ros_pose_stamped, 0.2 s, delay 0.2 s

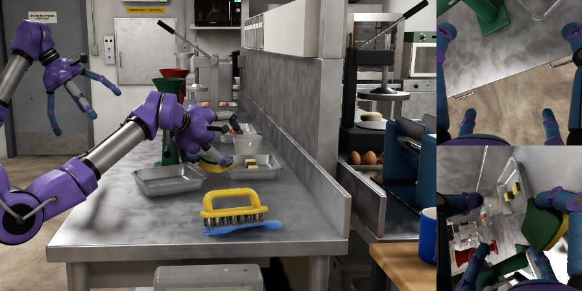R 810 -246 1025, 87 18 -45, -46 59 -66, 114, tips 0 -67 179, 67 0 179, 0 67 179, -67 0 179. L 629 153 1092, 46 -23 -85, -37 -93 5, 195, tips 0 110 179, 110 0 179, 0 -110 179, -110 0 179. Camera -88 -1166 1308, 68 70 -22, 71 -70 0
right_pose: {position: {x: 0.8098, y: -0.2460, z: 1.0251}, orientation: {x: -0.421, y: 0.740, z: -0.162, w: 0.498}}
right_gripper: {position: 0.1139}
right_thumb: {thumb_x: 0.0000, thumb_y: -0.0665, thumb_z: 0.1786}
right_index: {index_x: 0.0667, index_y: -0.0001, index_z: 0.1789}
right_middle: {middle_x: 0.0003, middle_y: 0.0670, middle_z: 0.1790}
right_ring: {ring_x: -0.0667, ring_y: 0.0000, ring_z: 0.1786}
left_pose: {position: {x: 0.6292, y: 0.1526, z: 1.0915}, orientation: {x: 0.947, y: -0.174, z: 0.259, w: 0.075}}
left_gripper: {position: 0.1954}
left_thumb: {thumb_x: 0.0000, thumb_y: 0.1097, thumb_z: 0.1788}
left_index: {index_x: 0.1098, index_y: 0.0000, index_z: 0.1788}
left_middle: {middle_x: 0.0001, middle_y: -0.1098, middle_z: 0.1788}
left_ring: {ring_x: -0.1098, ring_y: 0.0000, ring_z: 0.1788}

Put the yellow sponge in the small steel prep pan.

right_pose: {position: {x: 0.7703, y: -0.1983, z: 1.0255}, orientation: {x: -0.534, y: 0.676, z: -0.072, w: 0.503}}
right_gripper: {position: 0.1105}
right_thumb: {thumb_x: 0.0000, thumb_y: -0.0667, thumb_z: 0.1784}
right_index: {index_x: 0.0632, index_y: 0.0024, index_z: 0.1787}
right_middle: {middle_x: 0.0027, middle_y: 0.0635, middle_z: 0.1788}
right_ring: {ring_x: -0.0671, ring_y: 0.0000, ring_z: 0.1785}
left_pose: {position: {x: 0.6293, y: 0.1527, z: 1.0915}, orientation: {x: 0.947, y: -0.174, z: 0.259, w: 0.074}}
